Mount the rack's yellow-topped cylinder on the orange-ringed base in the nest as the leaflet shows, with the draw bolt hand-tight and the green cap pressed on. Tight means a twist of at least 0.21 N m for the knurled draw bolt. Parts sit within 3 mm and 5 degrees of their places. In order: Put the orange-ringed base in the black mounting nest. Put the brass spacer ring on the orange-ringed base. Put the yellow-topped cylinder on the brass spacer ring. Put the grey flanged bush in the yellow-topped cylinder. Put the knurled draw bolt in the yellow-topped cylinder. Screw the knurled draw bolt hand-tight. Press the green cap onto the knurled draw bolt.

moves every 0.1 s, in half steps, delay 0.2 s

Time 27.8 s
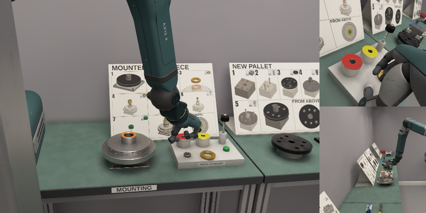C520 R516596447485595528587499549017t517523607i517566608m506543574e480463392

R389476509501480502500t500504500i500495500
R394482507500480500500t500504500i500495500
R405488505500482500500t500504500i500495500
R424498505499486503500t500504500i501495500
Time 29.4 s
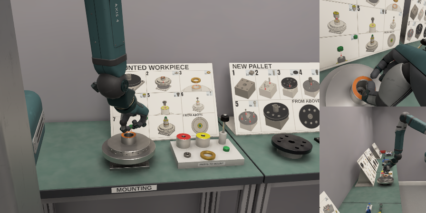C520 R486590448480595524576500564022t517522608i516574609m506544574e467456395

R605514491497516497500i500503501
R605514491497514497500
R607514491497514497500
R607514491497514497500
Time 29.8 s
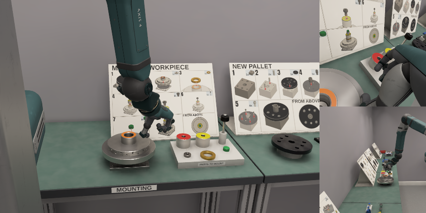C520 R508593447484596523583500555036t515512612i515582613m506544574e477461392

R606514489497514497500
R602514488497512497500
R594514491499510496500
R578512492499508498500
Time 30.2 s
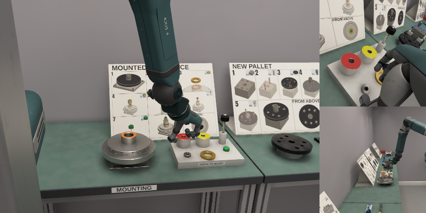C520 R530597446487597523588501547036t515512612i515582614m506544574e487467389

R559510492499506498500
R538508493499504498500
hold
hold
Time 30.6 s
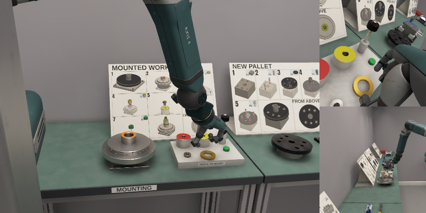C520 R543599445489597522590500543036t515512612i515582614m506544574e492473387

hold
hold
R499516503
R496530508
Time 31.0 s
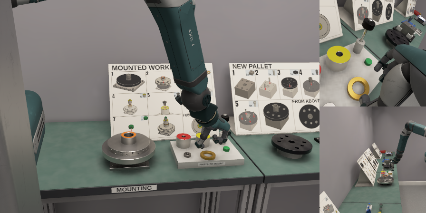C520 R544600445490597523590500543036t515512612i515582614m506544574e492473387

R495538510500498500500
R495538510
R496532508
R498524505
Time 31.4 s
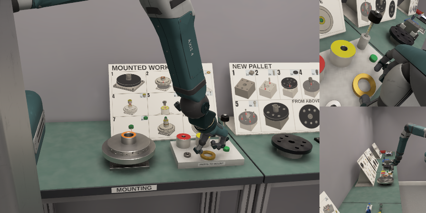C520 R543607446489597522590500544036t515512612i515582614m506544574e493480389

R499514503
hold
Rt501500501
hold
Rt502505496i501495494
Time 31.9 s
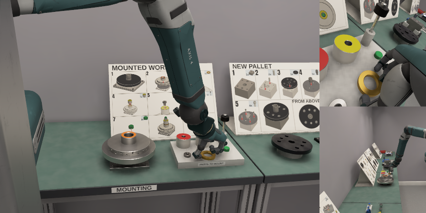C520 R543610447489597522590500544036t515512612i515582613m506544574e493483390

Rt501505495
R500504500
R500502500t499498501i500497499
Ri500495500
Rt500500499i500499500
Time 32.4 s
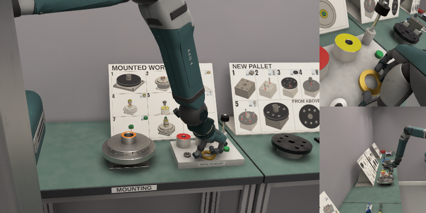C520 R543611447489597523590500544030t516515609i516576608m506544574e493483390

Rt501506498i501497499m500500499
Rm500500497
Rt500505498
Rt500504499i500497499m500500497
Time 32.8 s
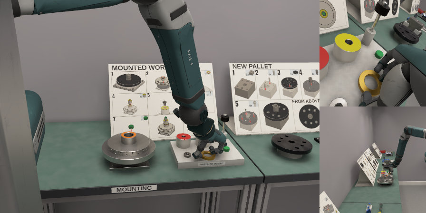C520 R542610447489597523590500544028t516516608i517575607m506544573e493483390

hold
Ri500496499m500500498
Rt500504499
hold
Rt500507498i501493498m500500498
hold
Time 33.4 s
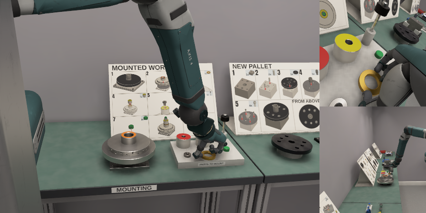C520 R542610447489597523590500544028t516517607i516575607m506544568e493483390

hold
R500500500t500508498i501491498m500501498
R500496500
R500490500t500509497i501490497m500501498
R498484501500498500500
R483474500t501511497i502489496m500500498
R463466502500494500500
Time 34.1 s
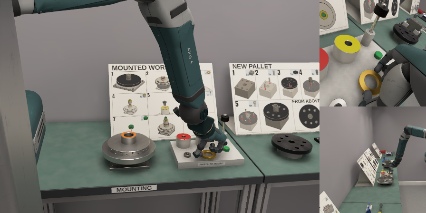C520 R542609447489597522590500544028t516517608i516576608m506545566e493482389

R436460503500490500500
R415460504500488500500
R401462502500486500500i502488496m500500499
R396464504500484500500
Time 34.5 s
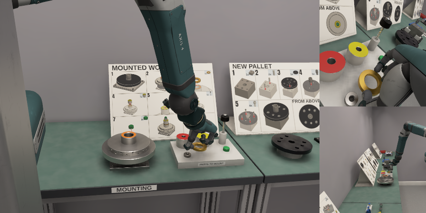C520 R530601447488597522587499550028t516517608i516576608m506545564e487471390

R392466506499484503500
R390470506499482503500
R388472507500480500500
R391476508501480502500
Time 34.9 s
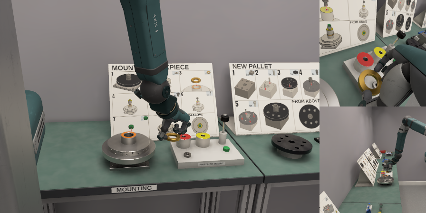C520 R504592447485597520579500561028t516517608i517576608m506545563e477460392

R397482508501482502500
R405488507501482502500
R424498505499486503500
R444506504500490500500
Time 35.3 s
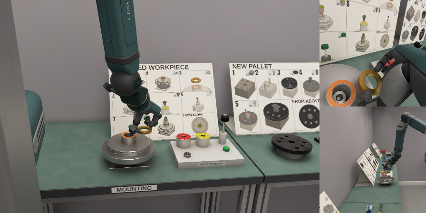C520 R485589448483597518571499571028t516517608i517576608m506545563e466454395

R469508502500494500500
hold
hold
hold
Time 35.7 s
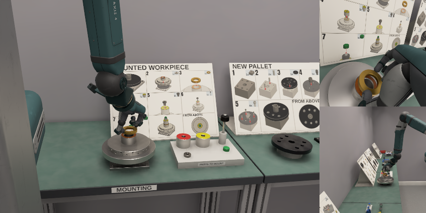C520 R478590448482597517567500574028t516517608i517576608m506545563e463455397

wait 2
R498506501502498499500
R497512499505498496500
R499514498
R499514498
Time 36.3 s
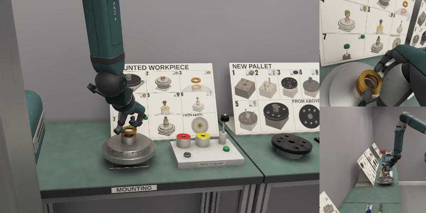C520 R478592449483597518567498575028t516517608i517576608m506545563e463456397

R500508500
hold
R500502500
hold
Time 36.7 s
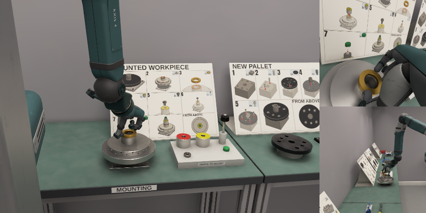C520 R478593448483597519566497575028t516517607i517576608m506545563e463458398

Rt500508499i501491497
R500504500t500503500i500497499
Rt500499500i500501500
Rt500497502i500503501
R500502500t499494505i499506505
R500496500t499494505i499506505m500499505
R500490500t499497503m500500506
R500478500t499500500i500500501m500500506
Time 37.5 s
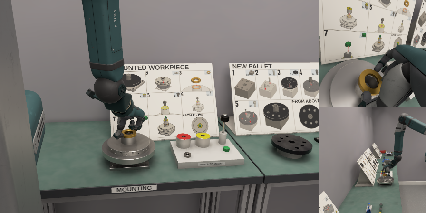C520 R478594448483597519566497575034t516513611i516580611m506545563e463458398

R500466500t500501499m500500506
R499464498i499499499m500499505
R500468500
R500480500m500500502
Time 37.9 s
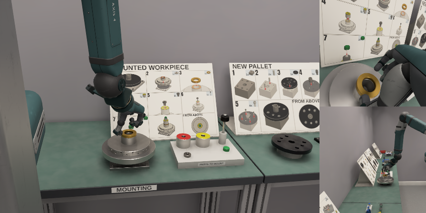C520 R478588448483597519566497575036t515512612i516582613m506544571e462452395

hold
hold
hold
Rt500500501i500501502m500500501
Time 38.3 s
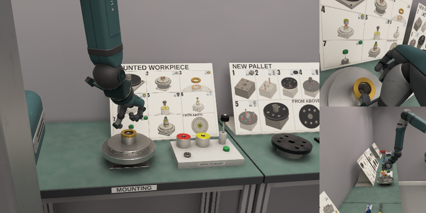C520 R478585448483597519567497575035t515512611i515581612m506544574e461450394

Rt501496506i501507508m500501512
Rt502488511i504516512m499514534
Rt501480511i504520510m499537547
Rt499480506i506516504m501557538
Rt501487501i506507501m501545518
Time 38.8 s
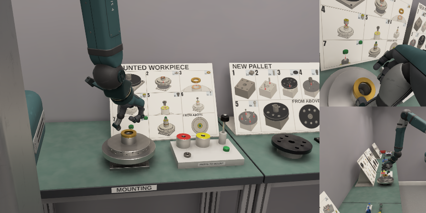C520 R478585448483597519566497575061t517501622i518598624m505555607e461450394

Rt499495499i505502500m501528502
Rm501513499
Ri501500500
Rt499499500
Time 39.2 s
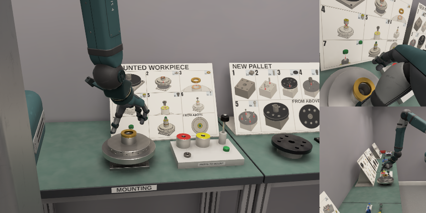C520 R478585448483597519566497575096t516488623i524606624m506602625e461450394

Rm500501500
R505498502t500510501i500494500m500493500
R524490509499502498500t500517501i500488500m500488500
R549482513499504496500t500515501i500488500m500488500
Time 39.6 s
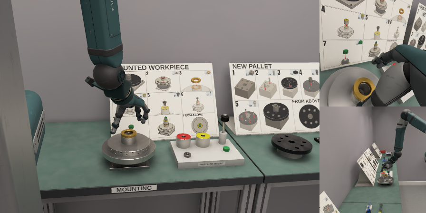C520 R479584449483597519567497574094t515493624i524601625m507603625e461450394

R575484521496506495500t500512500i500488500m500488500
R593494525494506496500i500494500m500488500
R603500528492504494500t500506500i500494500m500495500
R605502527492504494500t500504500i500495500m500495500
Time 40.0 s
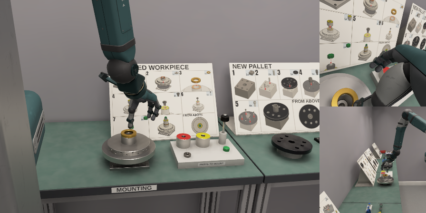C520 R496582454487598516570497572065t515507624i524587625m507587625e466451391

R604506525494504494500t500503500i500498500m500499500
R605508527494502494500t500509500i500496500m500495500
R605512527494500494500t500503500i500498500m500499500
R602516526494500494500t500509500i500494500m500495500
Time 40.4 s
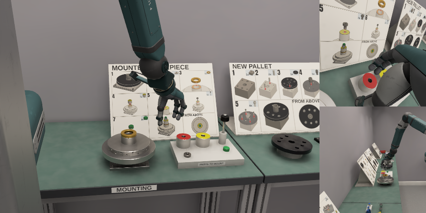C520 R518583460491599510571499571055t515513624i524583625m507584625e475458392

R595518524494500494500t500496500i500501500m499500500
R584520522494500496500i500501500m499500500
R562522515497500497500m500501500
R541522509499500496500
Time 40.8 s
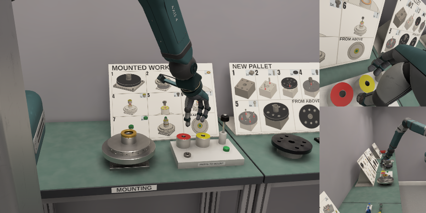C520 R537588466494600505571501571055t515512624i524582625m506583625e484470393

R521514505
hold
hold
R499500498
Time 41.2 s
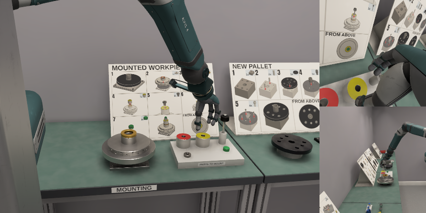C520 R541590467495600505571500571057t515511624i524582625m506583625e486475394

R499504498
R498518501
R498534501
R499544503
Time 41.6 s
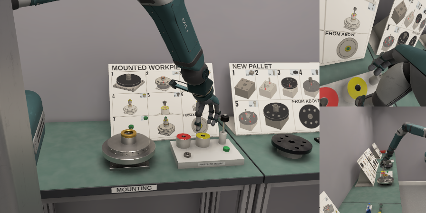C520 R541592466495600505571500571057t515511624i524582625m506583625e486477394

R499548503
R498542501
R498530501
R498516501
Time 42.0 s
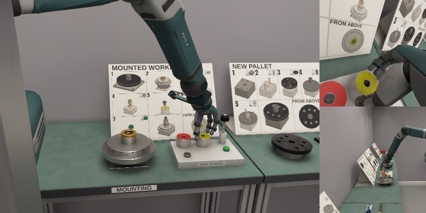C520 R541603467495600505571500571057t515511624i524582625m506583625e487484396

hold
R500500500500500500500
hold
Rt500506500i500495500m500495500
hold
Ri500495500m500495500
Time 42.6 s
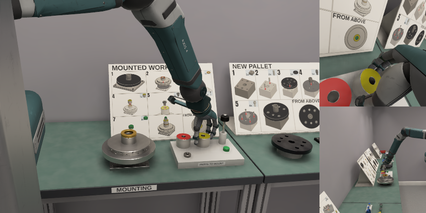C520 R541604467495600505571500571057t515511624i524582625m506583625e488486396

Rt500504500i500495500m500495500
Rt500499500i500495500m500495500
Rt500499500i501500500m500499500
Rt501515497i499494499m500494498
Rt502532492i499488497m500488496
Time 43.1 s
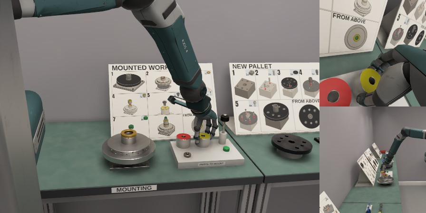C520 R541604467495600505571500571045t515515624i524576625m506575625e488486396

Rt504541487i498481496m499483494
R500498500
R500494500t504539487i497479495m499480494
R500490500
R500486500m500480493
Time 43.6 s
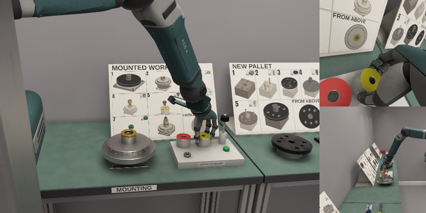C520 R541604467495600505571500571041t515519624i524575625m505575625e488486396

R500480500
R498472501
R493458498
R484446495500498500500
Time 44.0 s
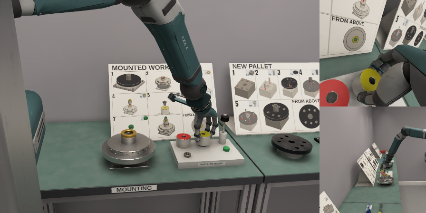C520 R541600467495600505571500571041t515518624i524575625m505574625e487483395

R462434488500496500500
R438430481500494500500
R423436478498492501500
R413446475498490501500
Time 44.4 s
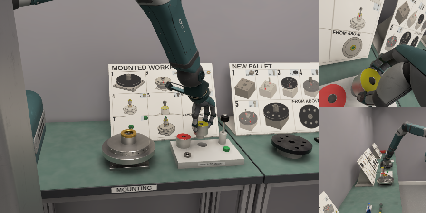C520 R535588465496600505569499572041t515518624i524575625m505574625e482468393

R406456473498490501500t503540486
R402462474498488501500
R400470473498488501500
R397476472500486500500
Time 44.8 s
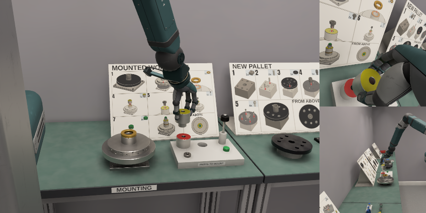C520 R516577459495600505564499577041t515518624i524575625m505574625e472452389

R397484472500486500500
R397492472499486503500
R405502476499486503500
R416514478498486501500
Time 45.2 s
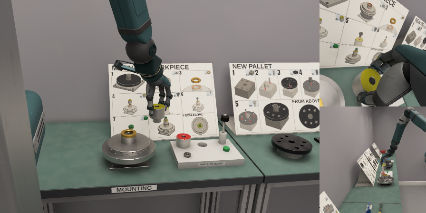C520 R492572452495600504554499584041t515518624i524575625m505574625e462443386

R440524485498488501500
R462528494
R480520498
hold
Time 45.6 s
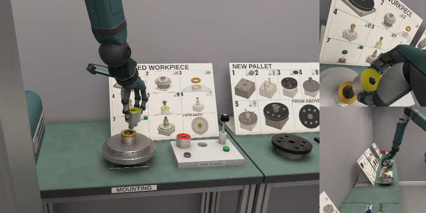C520 R479577448494600503547500588041t515518624i524575625m505574625e458443388

R497500499500500500500
hold
hold
R501502502
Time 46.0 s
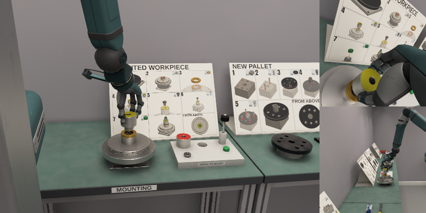C520 R478578448494600503547500588041t515518624i524575625m505574625e458444389

R500508500501502502500
R500510500
R500508500
R500508500
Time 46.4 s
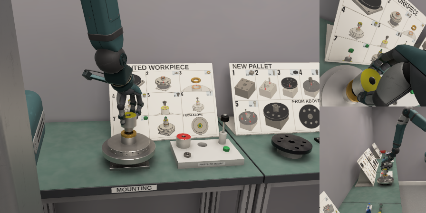C520 R478579448493600503548500588041t515518624i524575625m505574625e459445390

R500510500t502540486
R500510500
R500510500
R499510498
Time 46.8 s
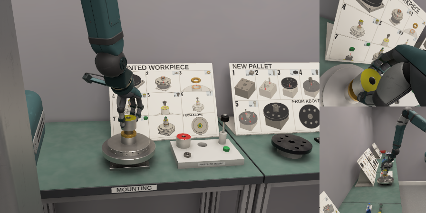C520 R478582448493600504548500588041t514518624i524574625m505575625e459447392

R499508498
R500508500
R500508500
R502504499
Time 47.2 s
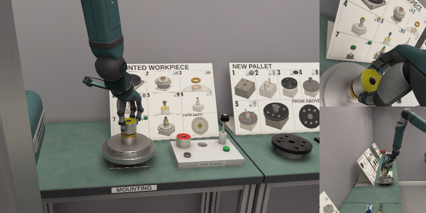C520 R478584448493600504548500588041t513518624i524574625m505575625e460449393

hold
R500500500
hold
R500502500t503531491i499485496m500485495
